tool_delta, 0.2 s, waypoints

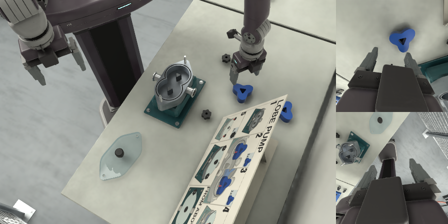R -315 611 448, 0 100 0, -93 0 -38, 94. L 194 889 600, 0 100 0, -92 0 -40, 76. Base. Camera 943, -7 88 47, 100 8 0

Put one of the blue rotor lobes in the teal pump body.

R500500500500500500500 L532516502501500507500 B500500499
